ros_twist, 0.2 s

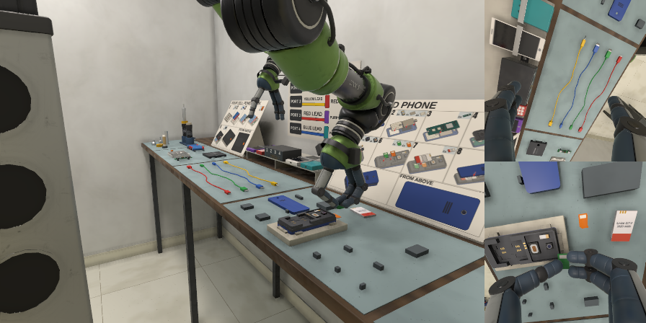R 420 -173 47, 0 0 -100, 94 -33 0, 6, tips 0 -12 129, 12 11 131, -12 11 131. L 636 237 218, -10 0 -100, -100 0 10, 126, tips 0 75 145, 12 -74 147, -12 -74 147. Base. Camera -132 -477 280, 66 72 -21, 74 -68 -2

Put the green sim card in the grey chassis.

right_twist: {linear: {x: -0.075, y: 0.036, z: -0.005}, angular: {x: 0.01, y: -0.01, z: 0.08}}
right_gripper: {position: 0.000}
right_thumb: {thumb_x: 0.000, thumb_y: 0.000, thumb_z: 0.000}
right_index: {index_x: 0.000, index_y: 0.000, index_z: 0.000}
right_middle: {middle_x: 0.000, middle_y: 0.000, middle_z: 0.000}
left_twist: {linear: {x: 0.000, y: 0.000, z: 0.000}, angular: {x: 0.00, y: 0.00, z: 0.00}}
left_gripper: {position: 0.126}
left_thumb: {thumb_x: 0.000, thumb_y: 0.000, thumb_z: 0.000}
left_index: {index_x: 0.000, index_y: 0.000, index_z: 0.000}
left_middle: {middle_x: 0.000, middle_y: 0.000, middle_z: 0.000}
cmd_vel: {linear: {x: 0.000, y: 0.000}, angular: {z: 0.00}}
